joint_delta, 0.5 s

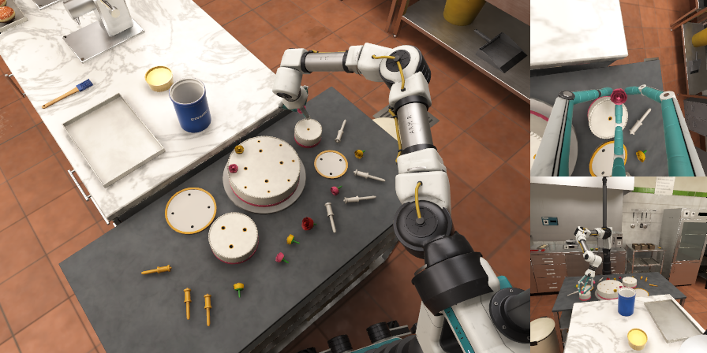R joints 65 115 -99 72 -99 63 -18, 33 -885 100, -31 -34 -89, -93 32 20, 28, tips 0 -20 199, 18 10 199, -18 11 199. Torso joints 441. Base. Camera 398 22 1258, -12 -50 -86, -96 28 -3

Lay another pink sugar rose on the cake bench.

R455458340486336355634485t500503499i497498499m503498499 B500500500
